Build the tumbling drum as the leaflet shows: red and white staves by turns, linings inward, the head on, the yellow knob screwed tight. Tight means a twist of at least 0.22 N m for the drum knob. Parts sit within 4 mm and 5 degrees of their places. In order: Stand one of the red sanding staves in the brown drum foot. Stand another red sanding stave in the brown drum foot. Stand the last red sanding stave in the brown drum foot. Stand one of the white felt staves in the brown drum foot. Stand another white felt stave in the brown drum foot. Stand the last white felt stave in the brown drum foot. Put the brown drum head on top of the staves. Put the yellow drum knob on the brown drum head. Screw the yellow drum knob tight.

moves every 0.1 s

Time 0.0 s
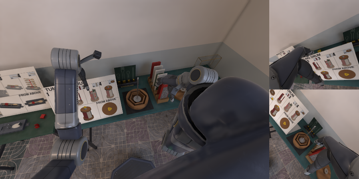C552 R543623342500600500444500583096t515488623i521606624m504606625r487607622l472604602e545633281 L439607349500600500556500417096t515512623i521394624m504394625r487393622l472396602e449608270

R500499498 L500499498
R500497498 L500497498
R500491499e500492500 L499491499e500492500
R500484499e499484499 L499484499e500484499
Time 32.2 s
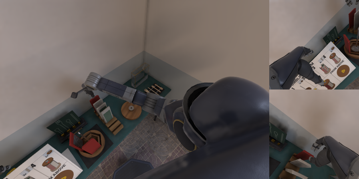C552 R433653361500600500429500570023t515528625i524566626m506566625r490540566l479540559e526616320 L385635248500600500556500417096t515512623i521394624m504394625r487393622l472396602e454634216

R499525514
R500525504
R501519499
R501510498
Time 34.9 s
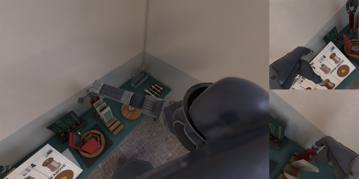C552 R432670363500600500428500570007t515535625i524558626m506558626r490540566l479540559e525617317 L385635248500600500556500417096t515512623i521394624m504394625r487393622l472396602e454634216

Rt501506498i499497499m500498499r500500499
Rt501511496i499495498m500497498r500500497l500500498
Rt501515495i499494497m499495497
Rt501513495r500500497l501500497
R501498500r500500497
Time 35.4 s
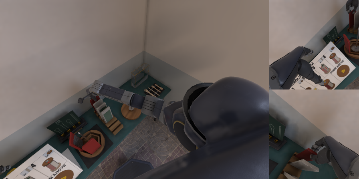C552 R432670363500600499428500570005t515537625i524557625m506557625r490540563l479540557e525617317 L385635248500600500556500417096t515512623i521394624m504394625r487393622l472396602e454634216

R501491500l501501498
R501483500r500500497l500500498
R501477499
R501475499r500501497l500500498
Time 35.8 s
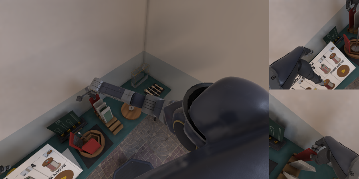C552 R432664363500600500428500570005t515537624i524557625m506557625r490540560l479540555e525617318 L385635248500600500556500417096t515512623i521394624m504394625r487393622l472396602e454634216

R501479499
R501484499r500501497l500501498
R499491497500497500500e501496506
R498496494500492500500
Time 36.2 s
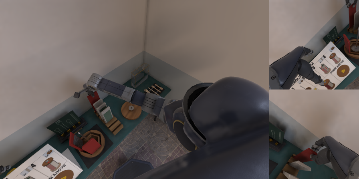C552 R431657363500600500427500568005t515537624i524557625m506557625r490541557l478541553e525615320 L385635248500600500556500417096t515512623i521394624m504394625r487393622l472396602e454634217

R496499489500485500500t501512496r500501499l500501498
R494499484500479500500
R494499481500476500500
R494499480500475500500i498493498r500502499
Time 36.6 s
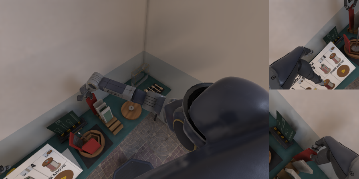C552 R429657356500600500410500544005t515537624i524557625m506557625r490542556l478542551e526614321 L385635248500600500556500417096t515512623i521394624m504394625r487393622l472396602e454634217

R496499480500475500500
R497499480500474500500
R499500480499474500500
R501499479499474500500
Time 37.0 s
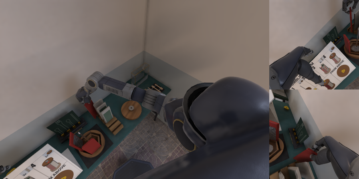C552 R427657348501600500400501506005t515537624i523557626m506557625r490543556l478542551e526613323 L385635248500600500556500417096t515512623i521394624m504394625r487393622l472396602e454634217

R503499479500475501500e498494505
R504499478500475500500
R504499478500474500500
R504499478500474500500
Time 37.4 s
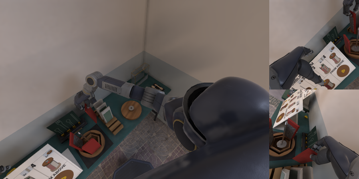C552 R428657338501600501406501467005t515537624i523557626m506557625r490543556l478542551e524611325 L385635248500600500556500417096t515512623i521394624m504394625r487393622l472396602e454634216

R505499478500474500500
R505499478500475500500
R505499478500475500500
R506499478500474500500
